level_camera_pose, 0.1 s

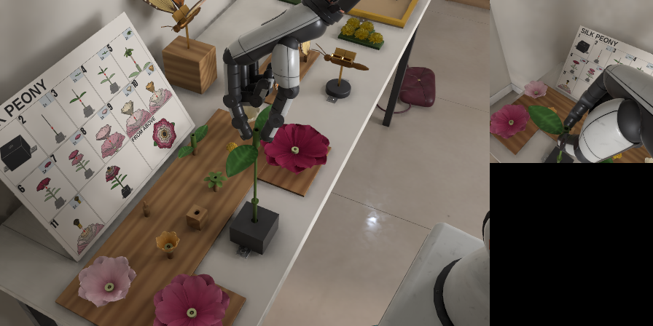R 15 522 558, -5 91 -42, -98 4 20, 1, tips 21 49 177, 23 81 178, 9 62 103, -14 57 92, -31 55 82. Camera 1540, 0 73 68, 100 0 0
R504630389495591458402504520001t500500500i500500500m500500500r500500500l500500500

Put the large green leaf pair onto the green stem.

R504633389495590458402504520000t500501500i500499500
